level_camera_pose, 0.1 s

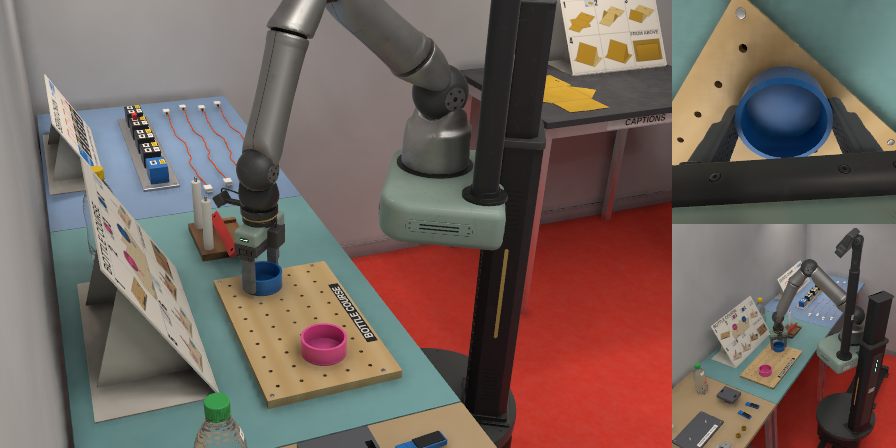R -133 789 1301, 0 100 0, 42 0 91, 77. Base. Camera 1546, 1 46 89, 100 -1 0
R467697575500600500542500591077 B500500500

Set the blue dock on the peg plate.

R467698575500600500542500591102
